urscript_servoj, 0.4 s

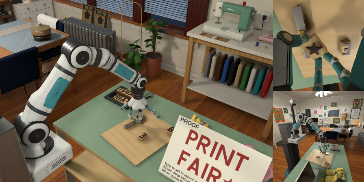R joints 12 36 97 0 47 149, 608 -120 85, 0 0 -100, -95 -32 0, 40, tips 0 -45 148, 112 -36 129, 11 15 148, -11 16 148, -110 -36 130. Torso joints 654. Base. Camera -299 -827 1044, 65 52 -56, 63 -78 1
servoj([0.2154, 0.6222, 1.6986, -0.0018, 0.8197, 2.5977])
rq_move(191)
set_thumb([0.000, -0.045, 0.148])
set_index([0.112, -0.036, 0.129])
set_middle([0.011, 0.015, 0.148])
set_ring([-0.011, 0.016, 0.148])
set_little([-0.110, -0.036, 0.130])
set_torso([0.654])
set_base([0.000, 0.000, 0.0000])

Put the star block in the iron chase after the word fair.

servoj([0.0538, 0.6898, 1.5784, -0.0003, 0.8661, 2.0131])
rq_move(214)
set_thumb([0.000, -0.036, 0.145])
set_index([0.111, -0.036, 0.130])
set_middle([0.008, 0.010, 0.146])
set_ring([-0.007, 0.011, 0.145])
set_little([-0.112, -0.036, 0.129])
